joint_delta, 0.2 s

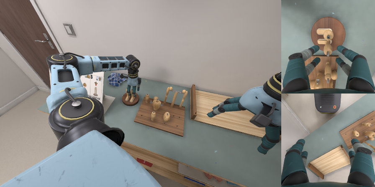R joints 92 11 -66 92 94 -115 -8, 411 7 325, 0 0 -100, 0 100 0, 112, tips 19 -66 131, 19 66 131, -19 66 131, -19 -66 131. L joints 77 91 -91 99 -92 76 41, 390 499 95, 0 0 -100, 84 54 0, 43, tips 19 30 131, 19 -30 131, -19 -29 131, -19 29 131. Torso joints 707. Base. Head 52 46. Camera 104 66 608, 43 55 -72, 78 -62 0

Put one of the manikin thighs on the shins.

L520509528513508548502501t500500500i500499500m500500500r500500500 B500500500 E500500
